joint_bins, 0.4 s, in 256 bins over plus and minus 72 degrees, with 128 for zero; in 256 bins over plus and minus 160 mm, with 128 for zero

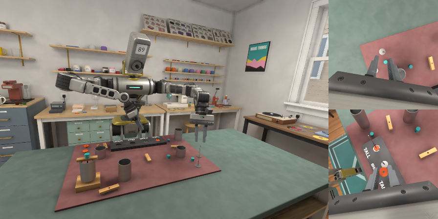R joints 100 37 -108 123 -97 46 14, 364 -8 956, 12 48 -87, 97 -25 0, 24. L joints 91 30 -92 56 -88 69 -4, 648 212 976, 30 -17 -94, -49 -87 0, 26. Torso joints 419. Base. Camera 1206 -222 1269, -90 38 -22, 38 92 6

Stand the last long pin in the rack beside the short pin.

125 120 129 122 126 128 132 47 128 128 128 128 128 128 128 59 128 128 128 128
